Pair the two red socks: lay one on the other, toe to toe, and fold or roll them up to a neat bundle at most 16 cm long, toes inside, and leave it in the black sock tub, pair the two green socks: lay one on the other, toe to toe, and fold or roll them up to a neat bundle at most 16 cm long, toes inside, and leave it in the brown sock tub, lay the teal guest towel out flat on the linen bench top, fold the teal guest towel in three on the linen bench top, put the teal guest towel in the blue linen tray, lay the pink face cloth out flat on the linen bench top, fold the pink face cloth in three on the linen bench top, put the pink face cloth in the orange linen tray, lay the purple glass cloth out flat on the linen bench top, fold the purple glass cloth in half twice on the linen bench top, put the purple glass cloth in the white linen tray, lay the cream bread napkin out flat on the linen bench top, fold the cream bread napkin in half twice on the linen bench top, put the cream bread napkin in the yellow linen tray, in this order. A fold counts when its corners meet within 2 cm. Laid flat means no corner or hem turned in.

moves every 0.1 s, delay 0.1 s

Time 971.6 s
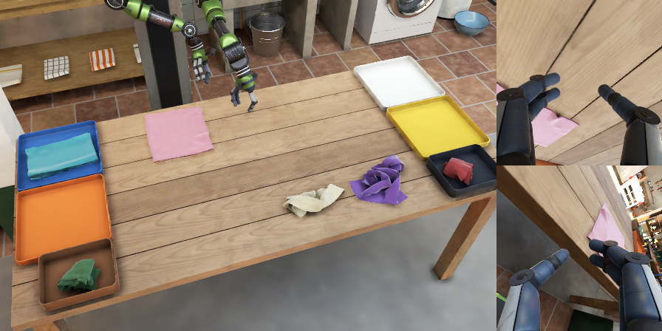C548 R440833689519547414461423450027t500477646i512522647m488521646e349750728 L488827635492599489579500439052t500535645i512466646m488466646e447750728

B503477542
B502483532
B501490520
B501496508
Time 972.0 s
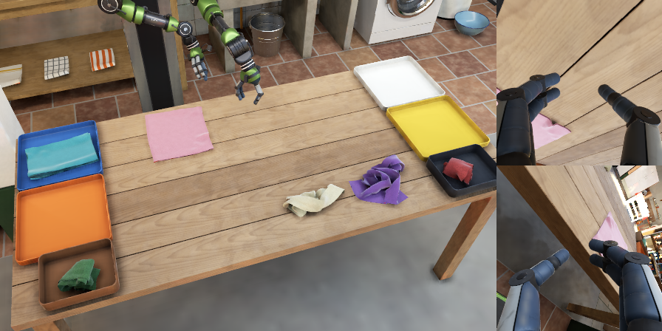C548 R439833693529547417467423445027t500477646i512522647m488521646e343750720 L493827646493599488586500449052t500535645i512466646m488466646e440750733

hold
hold
hold
hold
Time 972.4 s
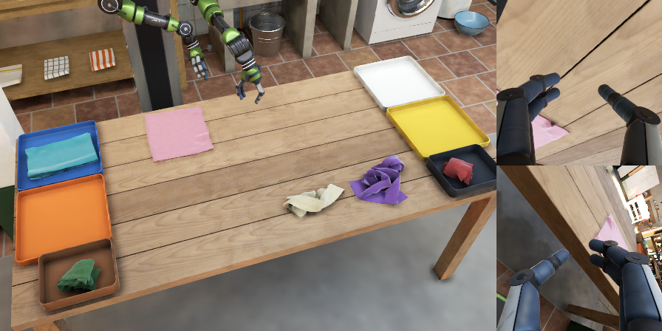C548 R439833693530547417467423445027t500477646i512522647m488521646e343750719 L494827646493599488586500449052t500535645i512466646m488466646e440750734

hold
R494498501499499501500t500504500i500496500m500496500 L495494504498497502500t500496500i500504500m500504500
R491497500498498502500t500505500i500495500m500495500 L493490506497493504500t500495500i500505500m500505500
R484494495496495504500t500505500i500495500 L487488507494486509500
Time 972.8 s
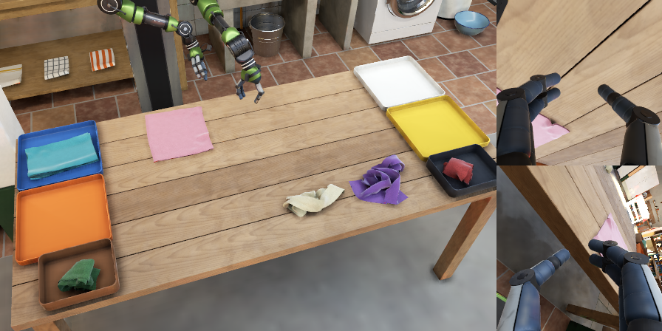C548 R439833693530547417468423445024t500479646i512520647m488520646e343750719 L493827647492599487587500450049t500534645i512467646m488467646e439750734

R479490489495493507500t500505500i500495500m500495500 L482489506492480513500t500495500i500505500m500505500
R474488485495492508500t500505500i500495500m500495500 L478490504490476516500t500496500i500505500m500505500
R472486482495492509500t500505500i500495500m500495500 L475490504490474517500t500496500i500505500m500505500
R471486481495492510500t500505500i500495500m500495500 L474490504490473518500t500496500i500505500m500505500
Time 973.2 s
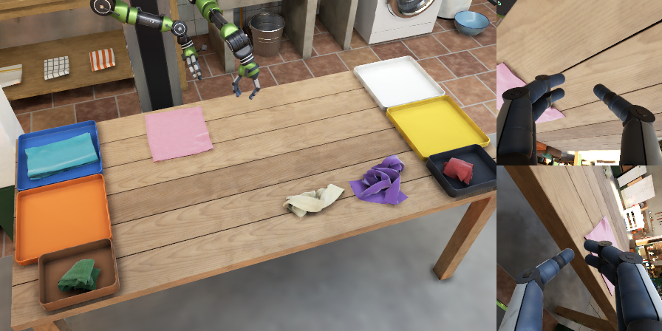C548 R432830690533545417478418447012t500485646i512514647m488514647e335751718 L487823648483595476595509470038t500528645i512473646m488473646e437751739

R471486481495491511500t500503499i500497499m500498499 L474491504491472518500t500496500i500505500m500505500
R471486481496492511500t500502500i500498500m500498500 L474491504492472518500t500496500i500505500m500505500
R472486481497492511500 L473491505493472518500t500496500i500505500m500505500
R472486479498492512500 L472490505493472518500t500496500i500505500m500505500
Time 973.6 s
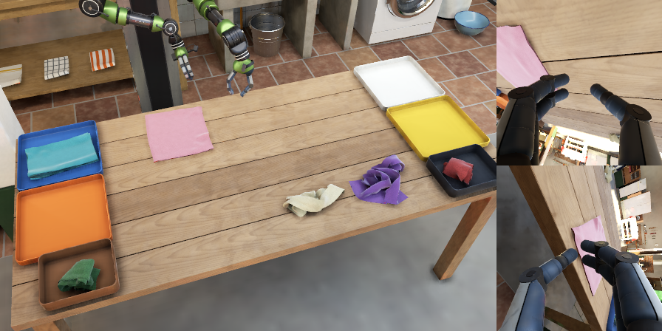C548 R423826683535545418493414450005t500489645i512510646m488511646e324752716 L479820648475588459596527498028t500524645i512479646m488479646e433751744

R471486478499492512500 L471491506494472518500t500496500i500505500m500505500
R471486477499493512500 L470491506494472518500t500496500i500505500m500505500
R470487477500493512500 L470491506495472518500t500496500i500505500m500505500
R470487476501493512500 L469491506496471518500t500496500i500505500m500505500
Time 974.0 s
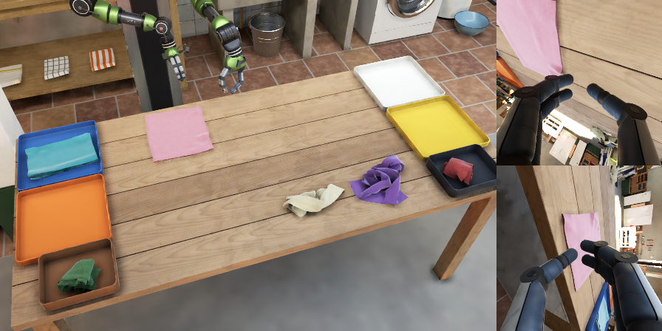C548 R415821676536549421509413451004t500489646i512510647m488510647e315751717 L470817650473579445586546524017t500519645i512484646m488484647e430752751

R469488475502493511500 L469491506497471517500t500496500i500505500m500505500
R470487475503494511500 L468491506498471517500t500496500
R469487474504494510500 L467492506499472516500t500496500
R470487474506495510500 L467491506500473516500t500499500
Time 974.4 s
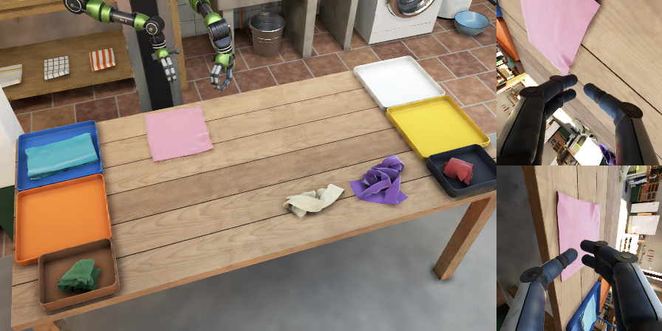C548 R405818667536556425523417450004t500489646i512510647m488510647e309750720 L460814651479572434564561547008t500514645i512489647m488489647e427751757

R470488473507495509500 L468492507502474515500t500497499i500504499m500504499
R471488472507496508500 L468492507503474514500t500499500i500501500m500501500
R471489470507496506500 L468492506503475513500t500497499i500503499m500503499
R472489469508496505500 L467492506504476511500t500499501i500498501m500498501
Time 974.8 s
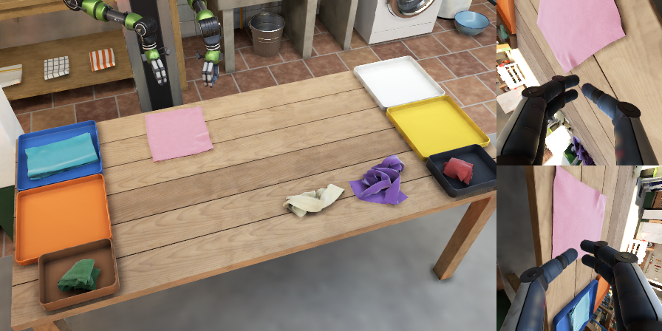C548 R396814658534565432534424445004t500489646i512510647m488510647e307750725 L449812653488571430536568563003t500512645i512492646m488492646e426751762

R473489469509496504500 L467492505505476510500
R473490468509496503500 L467492505506477509500
R474491468509496502500 L468493505506478508500i500499500m500499500
R478492473508496501500 L472494505505482507500
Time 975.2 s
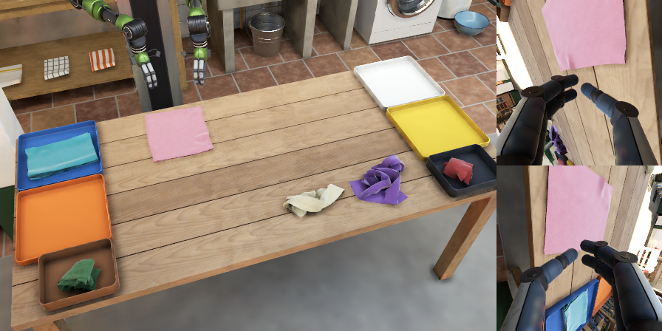C548 R387811648535572440540431440004t500489646i512510647m488510647e311750728 L439810654498574432511568573004t500511646i512490647m488490647e428751764

R483494479506497500500 L479495504504486505500
R489496488 L487497503503491503500
hold
hold
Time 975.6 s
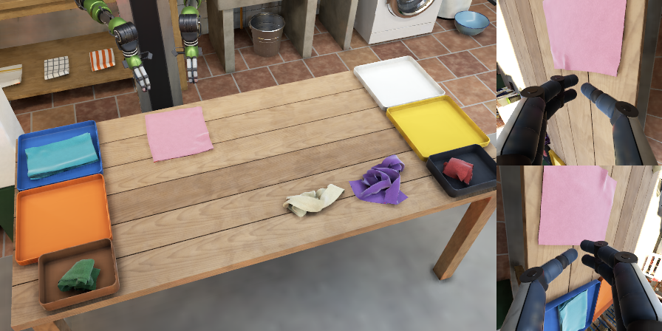C548 R382809642537576447543435437004t500489646i512510647m488510647e316751728 L433808655505577436496564576004t500511646i512490647m488490647e430751763

R499499500500500500500
hold
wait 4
R501500501
hold
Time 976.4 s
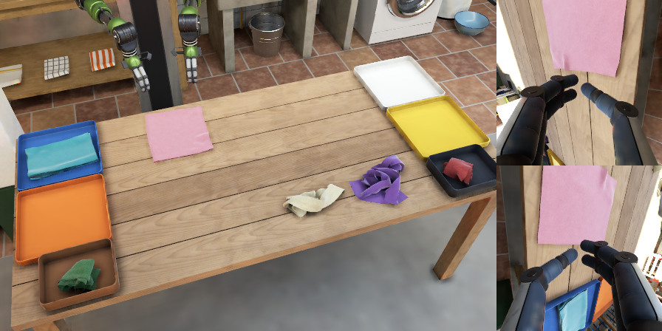C548 R382809641536576447543435437004t500489646i512510647m488510647e316751728 L433808655505577436495564577004t500511646i512490647m488490647e430751763

L500500501
hold
hold
R500502501 L500501501
R500508501e500508500 L500508501e500508500
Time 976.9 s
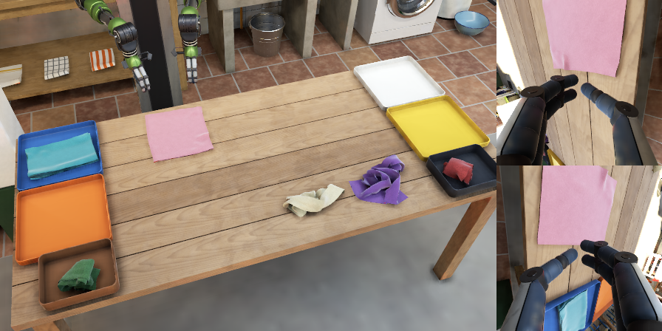C548 R382809641536576447543435437004t500489646i512510647m488510647e316751728 L433808655505577436495564577004t500511646i512490647m488490647e430751763

R500517502e500517500 L500517501e500517500
R499526501e500525500 L500526501e500525500
R499532501e500528500 L500532501e500528500
R499532501e500529500 L500532501e500528500
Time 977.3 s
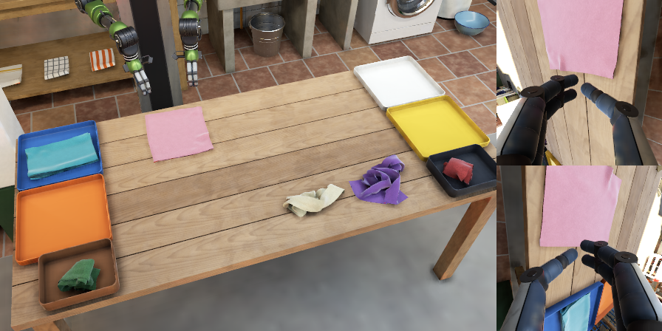C548 R382815641536576447543435437004t500489646i512510647m488510647e316755728 L433814655505577436495564577004t500511646i512490647m488490647e430755763

R500530501e500528500 L499530501e500528500
R500527501e500528500 L499527501e500528500
R500523501e500528500 L499523501e500528500
R500515501e500523500 L500515501e500523501
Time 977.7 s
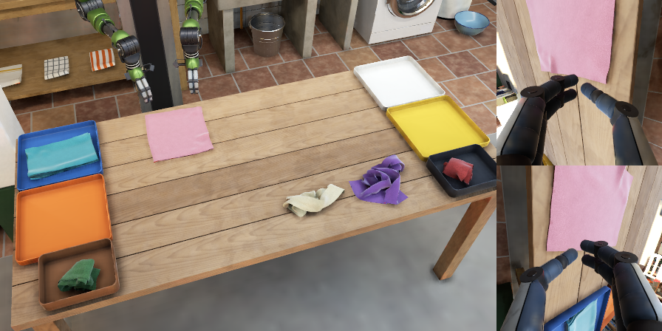C548 R382825641536576447543435437004t500489646i512510647m488510647e316764728 L433824655505577436495564577004t500511646i512490647m488490647e430764763

hold
hold
hold
hold
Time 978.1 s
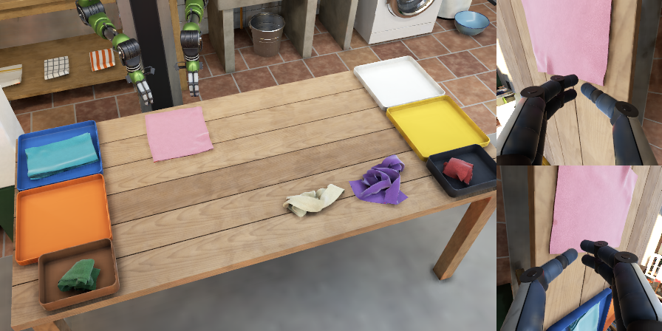C548 R382828641536576447543435437004t500489646i512510647m488510647e316769728 L433827655505577436495564577004t500511646i512490647m488490647e430770763

Lt500503499
hold
Lt500508503
Lt500508503
Lt500509502
